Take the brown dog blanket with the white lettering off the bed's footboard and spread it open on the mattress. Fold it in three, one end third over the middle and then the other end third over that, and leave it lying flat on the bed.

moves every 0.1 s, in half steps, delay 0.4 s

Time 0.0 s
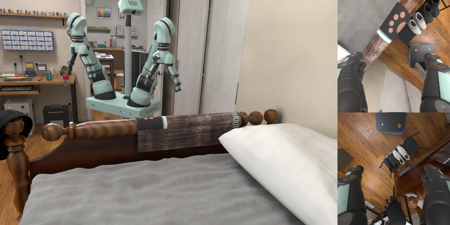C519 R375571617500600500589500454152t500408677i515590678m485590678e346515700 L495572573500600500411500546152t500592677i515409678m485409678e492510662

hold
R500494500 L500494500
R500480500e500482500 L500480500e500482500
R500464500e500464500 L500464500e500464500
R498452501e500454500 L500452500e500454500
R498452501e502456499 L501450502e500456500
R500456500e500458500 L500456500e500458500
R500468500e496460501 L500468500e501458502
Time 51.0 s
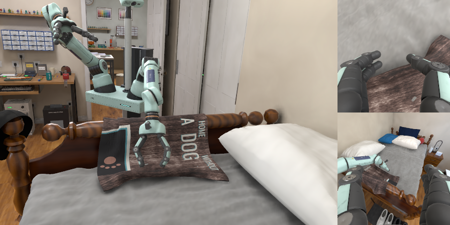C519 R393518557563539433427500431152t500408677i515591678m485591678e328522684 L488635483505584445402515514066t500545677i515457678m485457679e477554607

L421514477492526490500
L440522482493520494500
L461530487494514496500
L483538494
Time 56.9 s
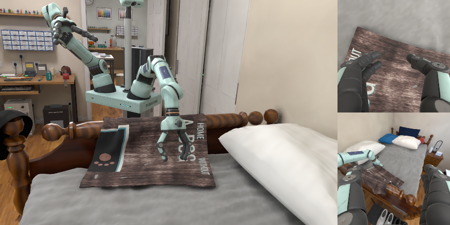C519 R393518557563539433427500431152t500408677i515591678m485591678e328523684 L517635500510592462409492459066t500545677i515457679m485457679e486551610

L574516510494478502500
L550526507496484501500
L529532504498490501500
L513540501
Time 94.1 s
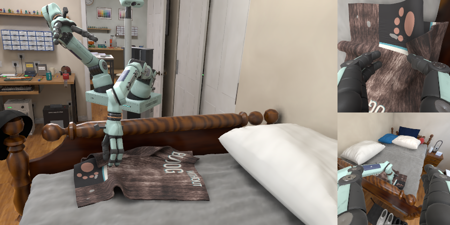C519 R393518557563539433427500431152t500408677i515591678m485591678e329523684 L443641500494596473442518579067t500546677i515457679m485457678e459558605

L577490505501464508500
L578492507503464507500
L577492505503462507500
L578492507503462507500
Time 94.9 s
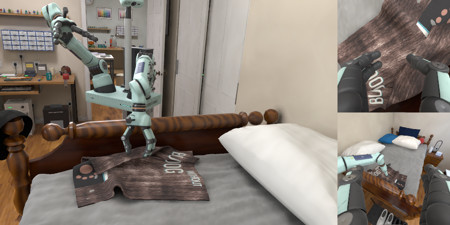C519 R393518557563539433427500431152t500408677i515591678m485591678e329523684 L475631501501596471408513538065t500545677i515457679m485457678e470549609

L568508498494464507500
L567510496494464507500
L563510497492464507500
L565512497490464508500
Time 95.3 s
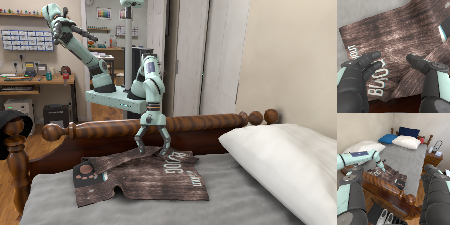C519 R393518557563539433427500431152t500408677i515591678m485591678e329523684 L491630502503596471401507512065t500545677i515457679m485457678e477549609

L562512495490464508500
L562514495492464507500
L562512495492464507500
L565512497491464505500
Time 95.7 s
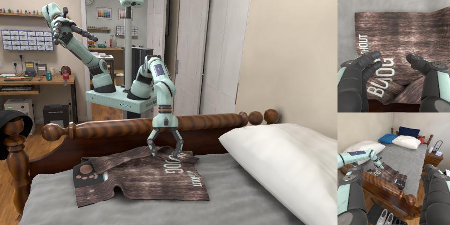C519 R393518557563539433427500431152t500408677i515591678m485591678e329523684 L505633501506594468401501484065t500545677i515457679m485457678e482551609

L562514495491464505500
L556514496492468507500
L548518497492474507500
L533528498495482504500
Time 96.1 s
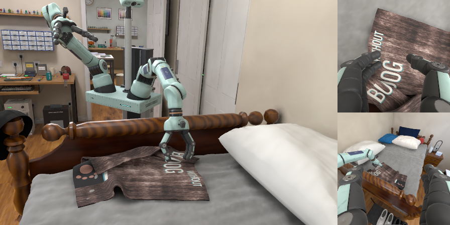C519 R393518556563539433427500431152t500408677i515591678m485591678e329523684 L519635500510593464409493459065t500545677i515457679m485457678e487554609

L518538497496488501500
L507544497
L503546501
L500536500
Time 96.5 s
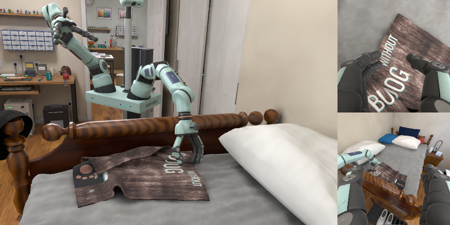C519 R393518557563539433427500431152t500408677i515591678m485591678e329522684 L530639500513592462421486440065t500545677i515457679m485457678e491559609

L502526499
L509514496497498499500
L522504496494498496500
L540502491490496495500
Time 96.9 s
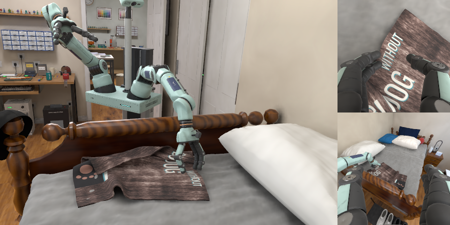C519 R393518557563539433427500431152t500408677i515591678m485591678e329523684 L532647499514591461423485438065t500545677i515457679m485457678e492565608

L555500488485494495500m500498501
L563500487483494494500m500497501
L565500486482494492500
L565500486482494492500m500495501
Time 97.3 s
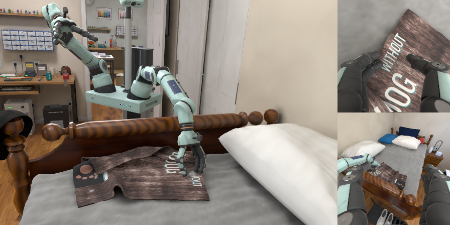C519 R393518557563539433427500431152t500408677i515591678m485591678e329522684 L535651499516590459424485437064t500545677i515457679m485459677e493567607

L563500487482494492500m500494501
L563502487481494490500
L563502487479494489500m500493502
L561502487479494489500m500493502
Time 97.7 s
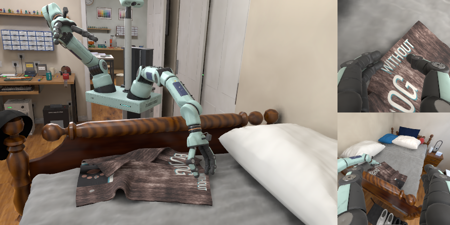C519 R393518557563539433427500431152t500408677i515591678m485591678e329523684 L548650495522584450426481435063t500545677i515457679m485460677e497568609

L560502490481494490500m500492502
L546504491485496493500m500492501
L534504493489498494500
L518504497
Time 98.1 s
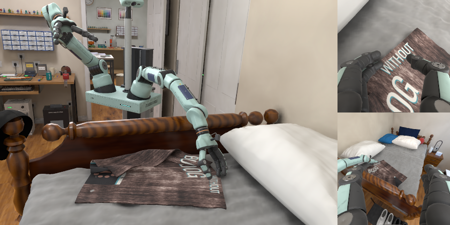C519 R393518557563539433427500431152t500408677i515591678m485591678e329523684 L561649492530574441428477435064t500545677i515457679m485459678e502571610

L508504499497500499500m500492501
hold
hold
L501494502m500492500
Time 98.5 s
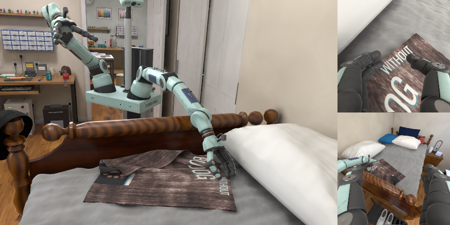C519 R393518557563539433427500431152t500408677i515591678m485591678e329523684 L569649491535567435428475435065t500545677i515457679m485458678e505575611

L495480504
L485456506499502498500m500494500
L469436508501506497500m500502500
L438440506507514495500m500506500e483416511
R498500501 L411458502513522495500e476428511
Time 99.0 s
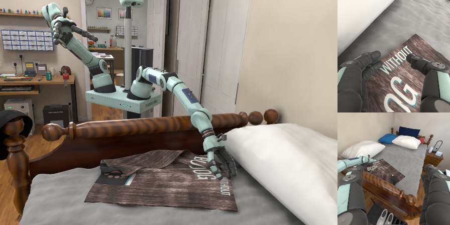C519 R393518557563539433427500431152t500408677i515591678m485591678e329523684 L570648491535567435429474435066t500545677i515457679m485456679e505575611

L396474497516528492500e470442505
L392482496516532492500e467452504
L392484498516532492500e469460503
L392484498518532491500
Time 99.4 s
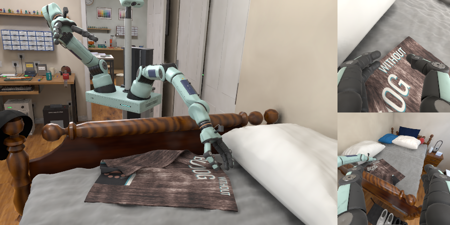C519 R393518557563539433427500431152t500408677i515591678m485591678e329523684 L563638492534567434425477438067t500545677i515457679m485452679e503560613

L392484496518532491500
L392486496517532494500
L392484496517532494500
L392484496516532492500
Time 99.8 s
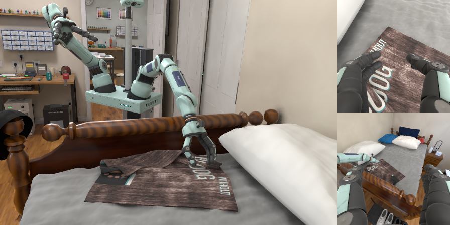C519 R393518557563539433427500431152t500408677i515591678m485591678e328522684 L540633492524573435412488454066t500545677i515457679m485456679e496549614

L392484496518532491500
L392484496518532491500
L393484496516532492500
L393486496516530492500
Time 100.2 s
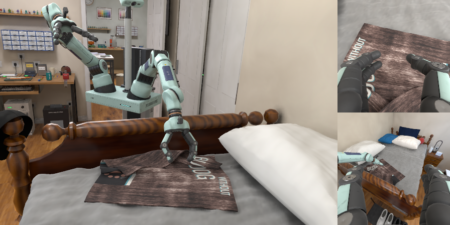C519 R393518557563539433427500431152t500408677i515591678m485591678e328522684 L517630491514579440403498476066t500545677i515457679m485456679e489544613

L402486497514528492500
L418488497512524493500
L442492499509516496500
L465496498506510498500
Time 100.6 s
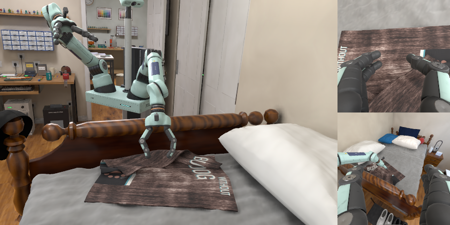C519 R393518557563539433427500431152t500408677i515591678m485591678e329522684 L493627490506585448400507500066t500545677i515457679m485456679e480544611

L485498499502506499500
hold
hold
hold
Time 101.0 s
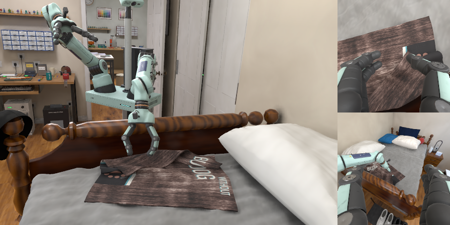C519 R393518557563539433427500431152t500408677i515591678m485591678e329522684 L476625490502590455402511518066t500545677i515457679m485456679e472549609

L497502499500496500500
L493506498500492500500
L489514498497486499500
L486520497496480500500
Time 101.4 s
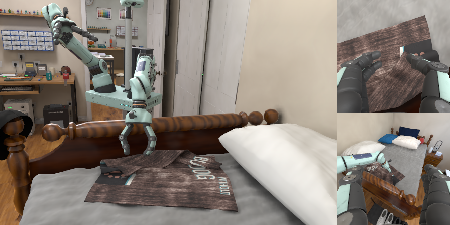C519 R394518557563539433427500431152t500408677i515591678m485591678e329522684 L474625490501590456403511520066t500545677i515457679m485456679e471550608

L480526497495472498500
L477530496495468498500
L475534497495466498500
L477534496495466498500
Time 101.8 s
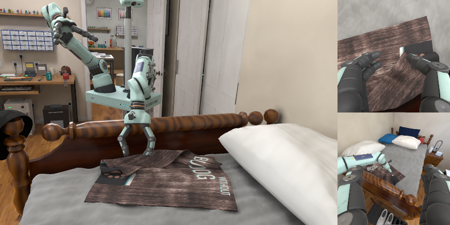C519 R393518557563539433427500431152t500408677i515591678m485591678e328522684 L473626489504590456402512515066t500545677i515457679m485456679e469550608

L477532496495468498500
L479530495495470498500
L483532500495478498500
L487538505497486499500
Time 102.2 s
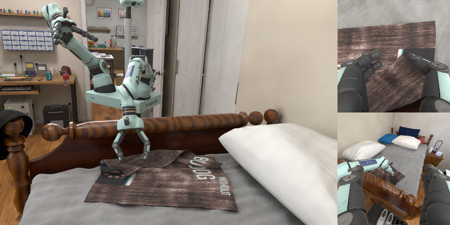C519 R393518557563539433427500431152t500408677i515591678m485591678e328522684 L468632488515588455401513492066t500545677i515457679m485456679e460553607

L492540507
L497540508
L497534508500500500500
L498524507
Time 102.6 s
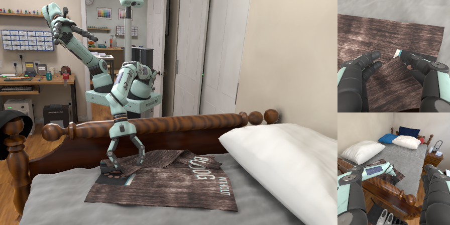C519 R393518556563539433427500431152t500408677i515591678m485591678e329522684 L464639488526586456405513471066t500545677i515457679m485456679e451561605

L500512504
hold
Lm500501500
hold
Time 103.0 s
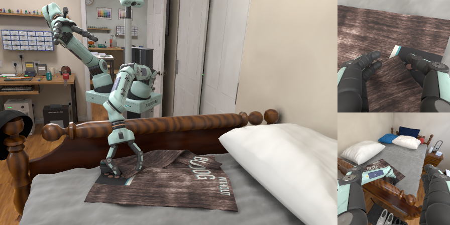C519 R394518557563539433427500431152t500408677i515591678m485591678e329522684 L463648489527586457406513468066t500545677i515457679m485456679e449564605

Lt500498500i500502500m500502500
L499504503t500495500i500506500m500505500
L499508503m500506500
L499508503t500495500i500506500m500506500
Lt500495500i500506500m500506500
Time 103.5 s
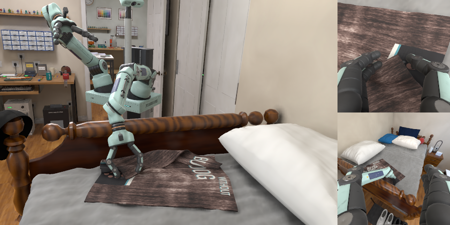C519 R393518557563539433427500431152t500408677i515591678m485591678e328522684 L463649490527586457406513468065t500545677i515457679m485457679e449564605

Lt500495500i500506500m500506500
Lt500495500i500506500m500506500
Lt500495500i500506500m500506500
Lt500495500i500506500m500506500
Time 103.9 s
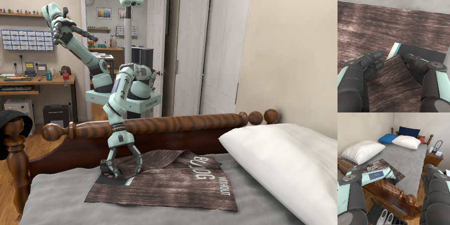C519 R393518557563539433427500431152t500408677i515591678m485591678e328522684 L463651490527586457406513468054t500539677i515463679m485462679e449564605

Lt500495500i500506500m500506500
Lt500495500i500506500m500506500
Lt500495500i500506500m500506500
Lt500495500i500506500m500507500
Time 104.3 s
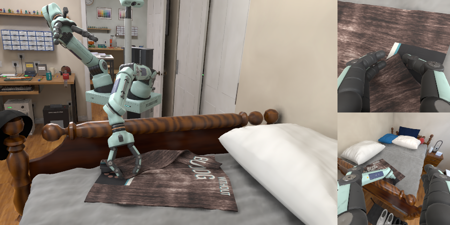C519 R393518557563539433427500431152t500408677i515591678m485591678e328522684 L463651490527586457406513468041t500533677i515470679m485469679e449564605

Lt500495500i500506499m500507499
Lt500495500i500506499m500507499
Lt500495500i500506500m500507500
Lt500495500i500505500m500506500
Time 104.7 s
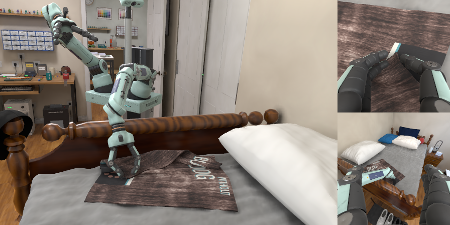C519 R393518557563539433427500431152t500408677i515591678m485591678e328522684 L463651490527586457406513468029t500527677i515477679m485475679e449564605

Lt500495500i500505500m500506500
Lt500495500i500505500m500507499
Lt500495500i500505500m500506499
Lt500495500i500505500m500506500
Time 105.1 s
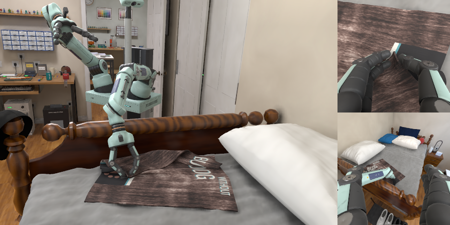C519 R393518557563539433427500431152t500408677i515591678m485591678e328522684 L463651490527586457406513468016t500521677i515484678m485483679e449564605

Lt500495500i500505500m500505500
Lt500495500i500505500m500505500
Lt500495500i500506500m500507499
Lt500494499
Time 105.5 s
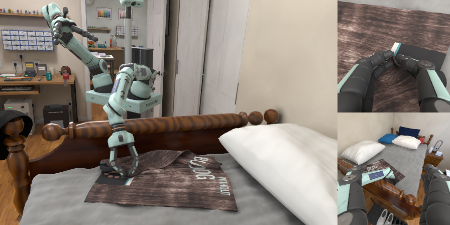C519 R393518557563539433427500431152t500408677i515591678m485591678e328522684 L463651490527586457406513468004t500516677i515489678m485489678e449564605

Lt500493497i500505497m500506497
Lt500482491i500514493m500515493
Lt500473486i500522489m500522489
L498498501t500470484i500524488m500525488
L497490503
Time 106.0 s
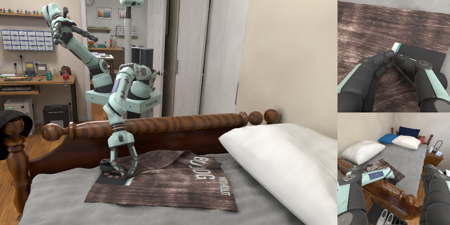C519 R393518557563539433427500431152t500408677i515591678m485591678e328522684 L463651490527586457406513468000t500513678i515493679m485492680e449564605

L495478504
L490462508t500473484m500524488
L485450510
L482442515501500502500
L479440519502500506500
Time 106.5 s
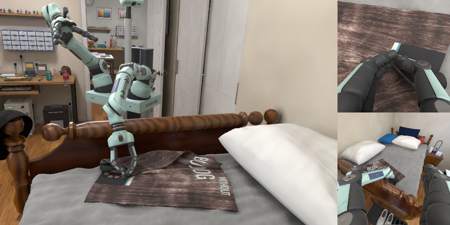C519 R393518557563539433427500431152t500408677i515591678m485591678e328522684 L463650491527586457406513468000t500509677i515499677m485493679e448563605

L475436524504500511500
L467432532508502514500
L465430537509504518500e525438520
L463430538510504520500e530442523
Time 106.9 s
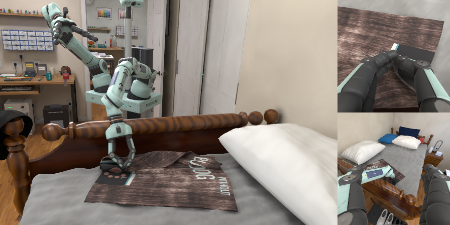C519 R393518557563539433427500431152t500408677i515591678m485591678e328522684 L460640493526586456406513469000t500509677i515499677m485493679e447555608

L465428537512502521500
L463428538512502521500
L464428535510504520500
L464428535511504517500
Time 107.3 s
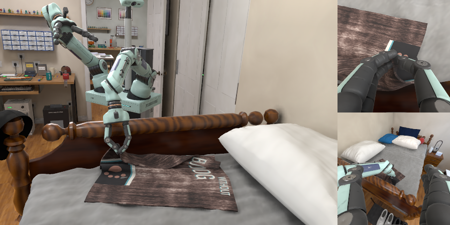C519 R393518557563539433427500431152t500408677i515591678m485591678e329522684 L453626499517590460405505470000t500509676i515499677m485493679e449541613

L468426534510502515500
L469424531512502515500
L472420528511502513500i500517490
L476420526511502511500
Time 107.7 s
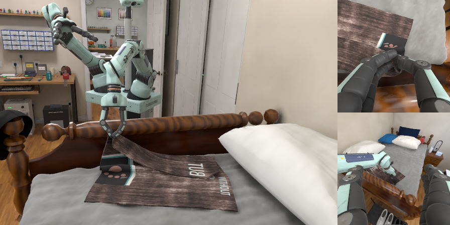C519 R393518556563539433427500431152t500408677i515591678m485591678e329522684 L445611507503594466404493472000t500509676i515499677m485493679e454531618

L480426525510502509500
L481434522509502507500
L484452515508500503500
L490470508505500502500
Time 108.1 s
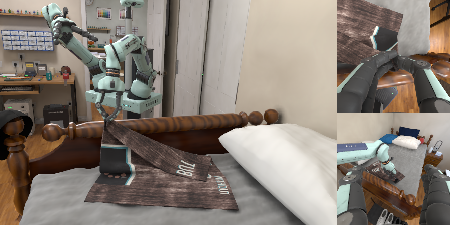C519 R393518557563539433427500431152t500408677i515591678m485591678e329522684 L438595514492596473405485473000t500509676i515500677m485493679e456526621

L495488504
L501496502
hold
hold
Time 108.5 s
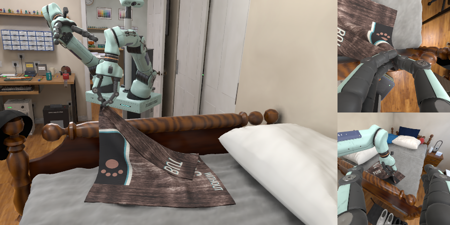C519 R393518557563539433427500431152t500408677i515591678m485591678e329522684 L434581518487597478406482473000t500509676i515500677m485493679e455527620

hold
hold
hold
hold
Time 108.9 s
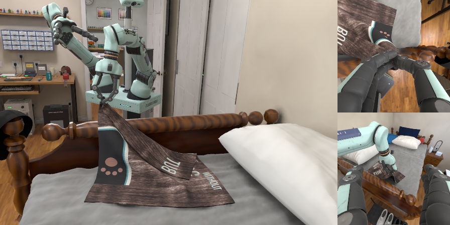C519 R394518557563539433427500431152t500408677i515591678m485591678e329522684 L434579519487597479406481473000t500509676i515500677m485493679e455528620

hold
L495508498
L487520494
L474540488
L466556483
L459566482498500501500
L457572478
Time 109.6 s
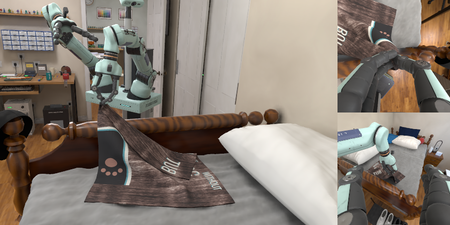C519 R394518557563539433427500431152t500408677i515591678m485591678e329522684 L433581519487597480406481473000t500509676i515500677m485493679e454528620

L457576478
L464580477496500501500
L470580477
L476580477496500501500
